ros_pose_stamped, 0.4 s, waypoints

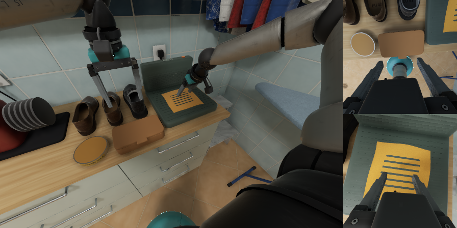R 510 -324 909, 50 3 -86, 5 -100 -1, 60. L 399 -37 1034, 0 0 -100, 0 -100 0, 80. Camera 84 -37 1241, 65 -32 -69, -44 -90 0
right_pose: {position: {x: 0.5098, y: -0.3237, z: 0.9093}, orientation: {x: -0.965, y: -0.025, z: -0.262, w: 0.011}}
right_gripper: {position: 0.0600}
left_pose: {position: {x: 0.3988, y: -0.0366, z: 1.0336}, orientation: {x: 1.000, y: 0.000, z: 0.000, w: 0.000}}
left_gripper: {position: 0.0800}

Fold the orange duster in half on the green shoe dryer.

right_pose: {position: {x: 0.5263, y: -0.3236, z: 0.8790}, orientation: {x: -0.962, y: -0.025, z: -0.271, w: 0.010}}
left_pose: {position: {x: 0.3989, y: -0.0365, z: 1.0336}, orientation: {x: 1.000, y: 0.000, z: 0.000, w: 0.001}}
